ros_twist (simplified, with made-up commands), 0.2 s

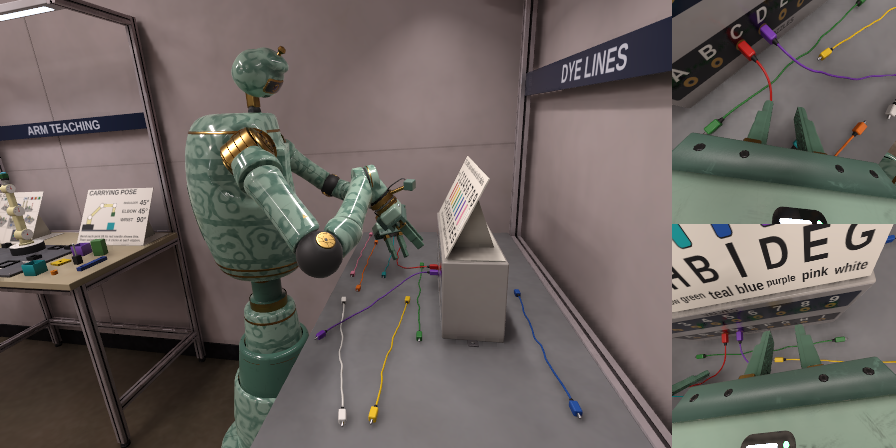R 445 -242 208, 60 -15 -78, -25 -97 -1, 30. L 452 -16 82, 19 -59 -79, -96 -29 -1, 30. Base. Camera 182 -1105 528, 6 96 -28, 99 -8 -8

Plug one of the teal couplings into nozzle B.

right_twist: {linear: {x: 0.000, y: 0.000, z: 0.000}, angular: {x: 0.00, y: 0.00, z: 0.00}}
right_gripper: {position: 0.030}
left_twist: {linear: {x: -0.056, y: 0.043, z: -0.010}, angular: {x: 0.00, y: -0.01, z: -0.67}}
left_gripper: {position: 0.030}
cmd_vel: {linear: {x: 0.000, y: 0.000}, angular: {z: 0.00}}
